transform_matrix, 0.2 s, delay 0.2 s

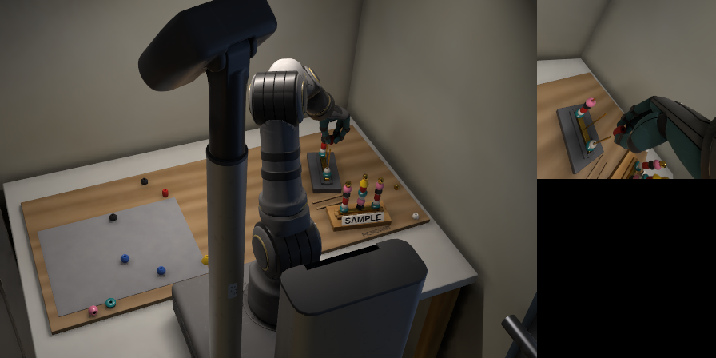R 407 -274 158, 0 0 -100, 12 -99 0, 6, tips 12 30 104, 20 50 105, 5 46 104. Base. Camera -686 390 1160, 67 -31 -67, -38 -92 5
matrix: 0.993 0.115 -0.002 0.407 0.115 -0.993 0.000 -0.274 -0.002 0.000 -1.000 0.158; gripper: 0.006; thumb: 0.012 0.030 0.104; index: 0.020 0.050 0.105; middle: 0.005 0.046 0.104
base: 0.000 0.000 0.000

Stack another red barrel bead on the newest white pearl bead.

matrix: 0.993 0.115 0.015 0.406 0.115 -0.993 0.005 -0.273 0.015 -0.003 -1.000 0.145; gripper: 0.000; thumb: 0.015 0.040 0.101; index: 0.018 0.043 0.103; middle: 0.005 0.044 0.103
